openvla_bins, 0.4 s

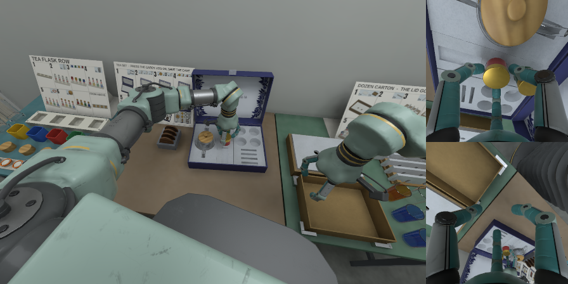R 301 120 486, 1 60 80, -100 1 0, 60, tips 0 -38 147, 32 19 147, -33 19 147. L 60 -25 784, 0 60 80, -69 -58 44, 50, tips 0 32 146, 29 -17 146, -28 -18 146. Base. Head 22 52. Camera 690, 0 -61 -80

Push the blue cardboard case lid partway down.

128 128 128 128 128 128 109 128 128 128 128 128 128 128 128 128 128 125 124 128 128 128 103 128 130 128 128 128 128 127 128 128 128 128 128 128 128
